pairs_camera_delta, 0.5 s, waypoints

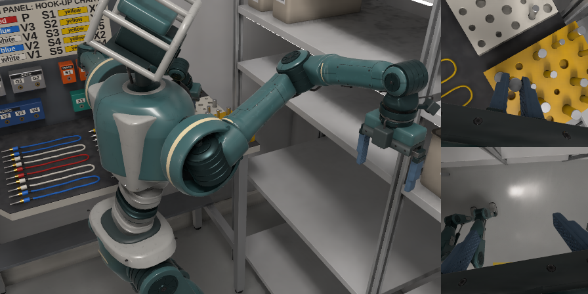R 341 50 976, 1 84 54, 59 43 -68, 110. L -113 -148 1746, 13 54 83, 96 14 -24, 17. Base. Camera 936, -1 -84 -54

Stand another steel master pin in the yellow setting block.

R: position x=+0 y=+0 z=+0 | L: position x=-2 y=+50 z=-8 rotation rx=-0.4 ry=-0.1 rz=+0.2 grip=-17 | base forward=+0 left=+0 turn_left=+0.0
